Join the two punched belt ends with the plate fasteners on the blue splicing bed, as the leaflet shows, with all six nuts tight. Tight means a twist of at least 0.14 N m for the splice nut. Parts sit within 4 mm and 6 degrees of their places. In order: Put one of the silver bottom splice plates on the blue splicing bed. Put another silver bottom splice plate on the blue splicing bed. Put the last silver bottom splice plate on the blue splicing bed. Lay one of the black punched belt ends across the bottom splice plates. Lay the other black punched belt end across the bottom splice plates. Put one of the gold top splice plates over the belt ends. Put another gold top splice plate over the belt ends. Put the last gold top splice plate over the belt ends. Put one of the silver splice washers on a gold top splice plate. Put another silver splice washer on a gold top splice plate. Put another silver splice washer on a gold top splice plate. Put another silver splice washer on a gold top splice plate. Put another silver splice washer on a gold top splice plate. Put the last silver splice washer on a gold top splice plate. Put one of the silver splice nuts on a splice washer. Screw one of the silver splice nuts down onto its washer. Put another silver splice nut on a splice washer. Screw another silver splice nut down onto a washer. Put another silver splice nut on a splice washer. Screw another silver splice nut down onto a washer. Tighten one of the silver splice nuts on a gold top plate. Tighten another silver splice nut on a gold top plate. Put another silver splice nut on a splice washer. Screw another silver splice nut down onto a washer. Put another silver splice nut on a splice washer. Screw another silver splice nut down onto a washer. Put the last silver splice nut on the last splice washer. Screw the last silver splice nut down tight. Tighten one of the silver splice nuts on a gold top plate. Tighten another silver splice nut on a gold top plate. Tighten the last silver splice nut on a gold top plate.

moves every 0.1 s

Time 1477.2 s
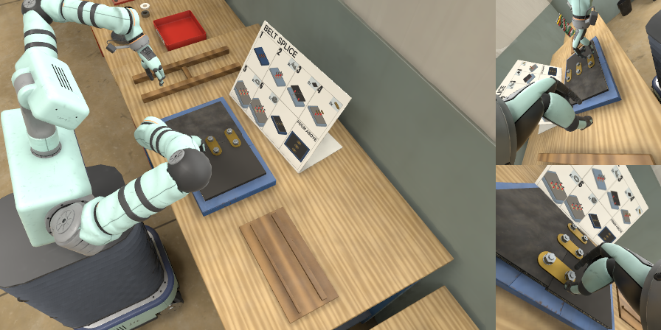C556 R459743420504600501592496539017t512518605i513560605m505537562e470665354 L425722481501600500421501562017t513481604i513439605m505464562e336679511

R501500498501482500500
R500500498500482500500
R499500499500482500500
R500500499501483500500
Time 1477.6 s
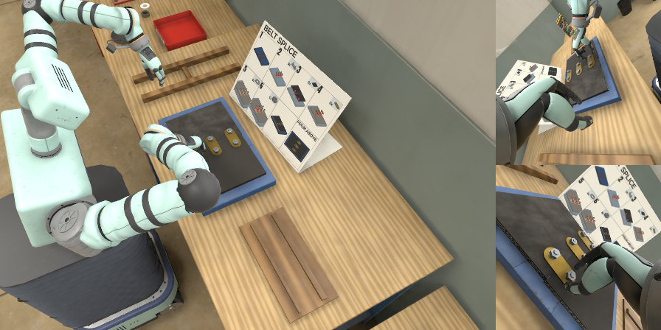C556 R459744420504600502580496560017t512518605i513560605m505537562e475671345 L425722481500600500421501562017t513481604i513439605m505464562e336679511

R500500498501489500500
hold
hold
hold
hold
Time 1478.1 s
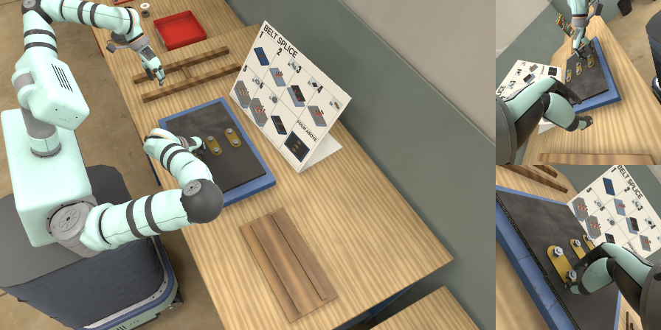C556 R459744420504600503572495570017t512518605i513560605m505537562e476673341 L425722481500600500421501562017t513481604i513439605m505464562e336679511

R499499499
R498500499
hold
R499500500
